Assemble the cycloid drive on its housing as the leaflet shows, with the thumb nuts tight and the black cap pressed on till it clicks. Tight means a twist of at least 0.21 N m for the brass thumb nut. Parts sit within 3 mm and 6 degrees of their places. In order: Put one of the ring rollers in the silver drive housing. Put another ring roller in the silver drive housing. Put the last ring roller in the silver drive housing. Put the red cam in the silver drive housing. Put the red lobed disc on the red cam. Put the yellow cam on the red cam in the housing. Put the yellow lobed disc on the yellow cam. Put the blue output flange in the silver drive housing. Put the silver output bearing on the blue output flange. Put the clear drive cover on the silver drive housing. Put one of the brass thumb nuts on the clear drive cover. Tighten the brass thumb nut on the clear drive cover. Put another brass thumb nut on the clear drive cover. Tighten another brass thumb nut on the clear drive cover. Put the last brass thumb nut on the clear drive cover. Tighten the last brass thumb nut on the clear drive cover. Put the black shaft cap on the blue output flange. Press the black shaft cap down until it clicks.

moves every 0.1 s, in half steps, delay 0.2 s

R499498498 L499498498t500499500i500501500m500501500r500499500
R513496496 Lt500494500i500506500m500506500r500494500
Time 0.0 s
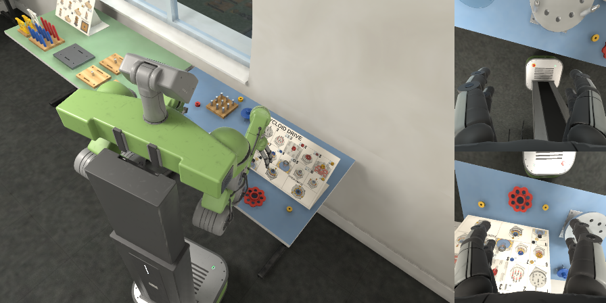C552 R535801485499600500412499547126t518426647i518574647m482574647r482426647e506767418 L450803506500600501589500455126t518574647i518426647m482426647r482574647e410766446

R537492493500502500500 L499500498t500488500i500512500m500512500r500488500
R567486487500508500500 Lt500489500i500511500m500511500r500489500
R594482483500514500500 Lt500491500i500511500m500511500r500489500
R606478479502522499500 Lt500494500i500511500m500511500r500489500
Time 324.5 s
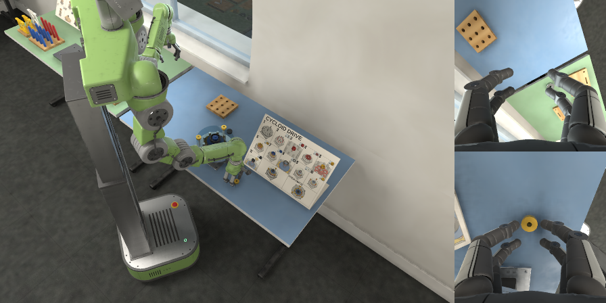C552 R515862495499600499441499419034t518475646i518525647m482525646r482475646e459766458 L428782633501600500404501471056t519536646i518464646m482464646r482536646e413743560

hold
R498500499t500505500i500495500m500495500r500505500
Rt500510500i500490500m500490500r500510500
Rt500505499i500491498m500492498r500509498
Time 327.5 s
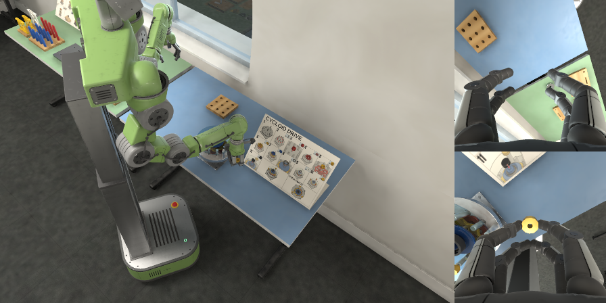C552 R514823497500600499542499409020t518482646i518518646m482506642r482494642e452754454 L428782633501600499404501471056t519536646i518464646m482464646r482536646e413743560

R468474537499446502500
R461482551499438502500
R457488556500434500500
R457494550500440500500
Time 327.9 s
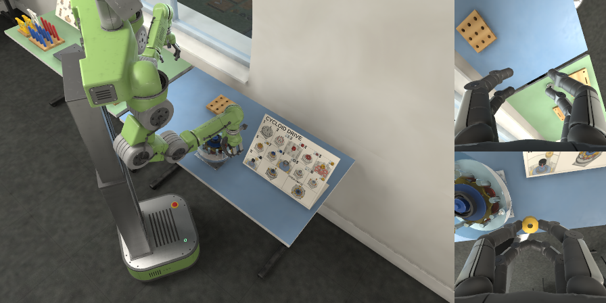C552 R509817505501600499576499436020t518482646i518518647m482506642r482494642e451751456 L428782633501600500404501471056t519536646i518464646m482464646r482536646e413743560

R466510538500454500500
R475536525502470501500
R486550509502486501500
R496544500502496501500
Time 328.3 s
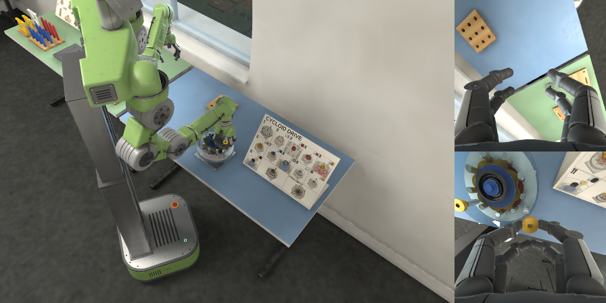C552 R502820514501600499594498466020t518482646i518518647m482506642r482494642e451751458 L428782633501600499404501471056t519536646i518464646m482464646r482536646e413743560

R499530497
hold
hold
R499498497i501479491
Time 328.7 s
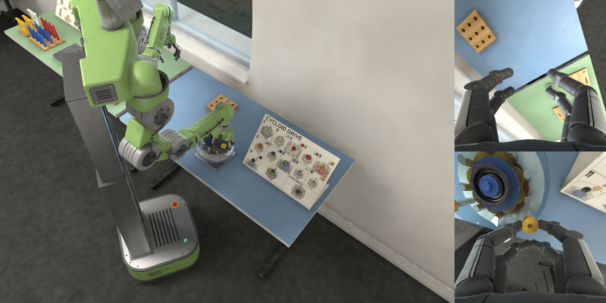C552 R502827514501600499595499468020t518482646i518518647m482506642r482494643e451753459 L428782633501600499404501471056t519536646i518464646m482464646r482536646e413743560

Ri501479491
R499502497i501479491
R501506498i501479491
R501510498i501479491r500508496
R499514497i501479491
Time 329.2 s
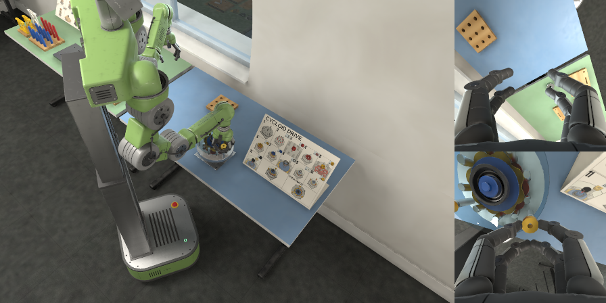C552 R502827514501600499595499468020t518482646i518518647m482506642r482494643e452754459 L428782633501600499404501471056t519536646i518464646m482464646r482536646e413743560

R499514497i501479491
R497512497i501479491
R499508497i501479491
R499504497i502478491
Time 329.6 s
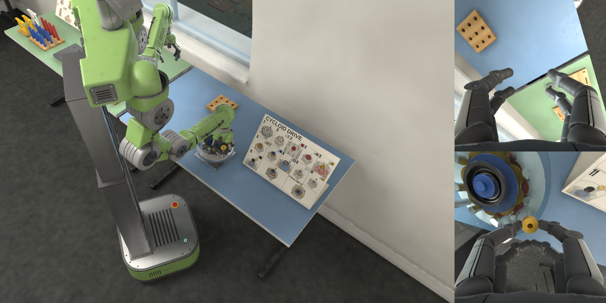C552 R502830514501600499595499468020t518482646i518518646m482506642r482494642e452755459 L428782633501600499404501471056t519536646i518464646m482464646r482536646e413743560

Ri502478491
Rt500515494i502478491
Ri502478491r500509496
R497500497500508500500i502478491
R494500498500524500500i502478491
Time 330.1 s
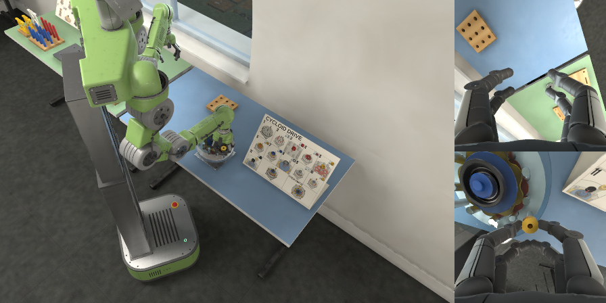C552 R502831514501600499595499468020t518482646i518518646m482506642r482494642e452755459 L428782633501600499404501471056t519536646i518464646m482464646r482536646e413743560

R491500501500546500500i502478491r500508496
R490500503500566500500i502478491
R489502506500584500500i502478491
R488502508500600500500i502478491
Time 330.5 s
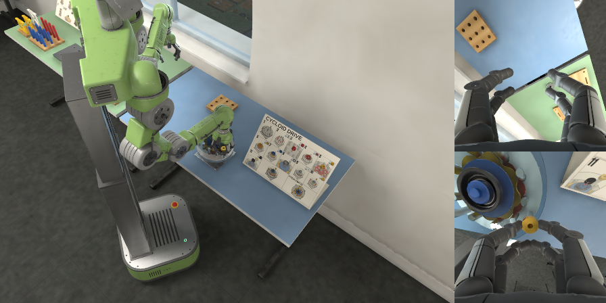C552 R501831514501600499584499446020t518482646i518518646m482506642r482494642e451756458 L428782633501600499404501471056t519536646i518464646m482464646r482536646e413743560

R491502512500612500500i502478491
R494502515500616500500i502478491
R498502516500616500500i502478491
R501504515502616501500i502478491e508504512
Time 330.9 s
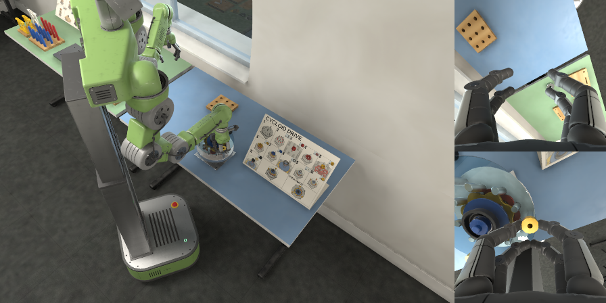C552 R497831518500600499514499401020t518482646i518518646m482506642r482494642e451758459 L428782633501600499404501471056t519536646i518464646m482464646r482536646e413743560

R505502515502614501500i502478491
R508502512500614500500i502478491
R511502511500616500500i502478491
R513500510502616501500i502478491
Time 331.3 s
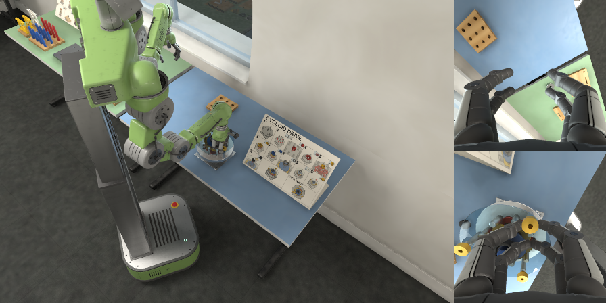C552 R498831523499600499436499423020t518482646i518518646m482506642r482494642e453760462 L428782633501600500404501471056t519536646i518464646m482464646r482536646e413743560

R515500506502616501500i502478491
R516500502502616501500i502478491
R516500498500616500500i502478491
R516500493500616500500i502478491
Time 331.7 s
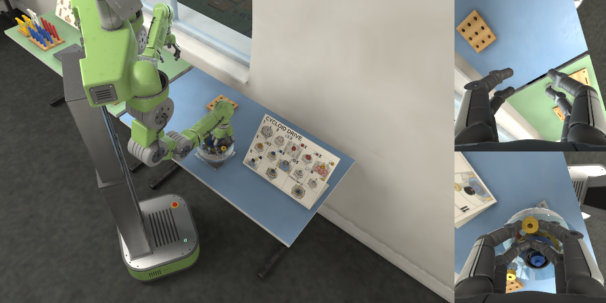C552 R501831526499600500400499498020t518482646i518518646m482506642r482494642e455762464 L428782633501600500404501471056t519536646i518464646m482464646r482536646e413743560

R514500491500616500500i502478491
R513500488500616500500i502478491
R512500485500616500500i502478491
R509500482501616498500i502478491
